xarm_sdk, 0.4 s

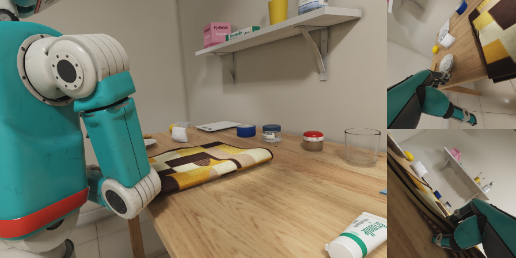R 300 -16 23, 65 -31 -70, 63 -30 72, 13, tips 11 3 82, 14 26 80, 2 28 82, -8 28 80, -17 30 72. L 363 153 129, 0 0 -100, -98 18 0, 63, tips 10 7 81, 14 -70 82, 3 -70 83, -8 -70 80, -19 -69 67. Camera -223 -391 265, 92 33 -20, 31 -95 -9
right.set_servo_cartesian([299.6, -15.8, 22.6, 134.1, 0.1, 64.3])
right.set_gripper_position(181)
right.move_thumb(10.7, 3.2, 82.0)
right.move_index(13.8, 25.6, 79.9)
right.move_middle(2.4, 27.6, 82.3)
right.move_ring(-8.4, 28.3, 80.3)
right.move_little(-17.5, 30.2, 72.2)
left.set_servo_cartesian([363.3, 152.8, 129.2, -179.8, 0.2, -100.3])
left.set_gripper_position(850)
left.move_thumb(10.3, 7.4, 81.4)
left.move_index(14.0, -70.1, 81.9)
left.move_middle(2.5, -70.2, 82.5)
left.move_ring(-8.3, -70.3, 80.4)
left.move_little(-18.6, -68.7, 67.4)

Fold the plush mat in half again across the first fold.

right.set_servo_cartesian([317.5, -33.6, 69.1, 142.5, -2.7, 64.1])
right.set_gripper_position(5)
right.move_thumb(10.8, 19.6, 80.6)
right.move_index(13.1, 23.9, 78.9)
right.move_middle(3.1, 25.2, 81.0)
right.move_ring(-8.2, 28.9, 80.3)
right.move_little(-17.9, 31.0, 72.2)
left.set_servo_cartesian([363.7, 152.4, 129.1, -179.8, 0.1, -100.3])
left.move_thumb(10.4, 7.4, 81.5)
left.move_index(14.1, -70.9, 82.0)
left.move_middle(2.6, -70.1, 82.1)
left.move_ring(-8.2, -70.5, 80.4)
left.move_little(-18.5, -68.4, 67.4)
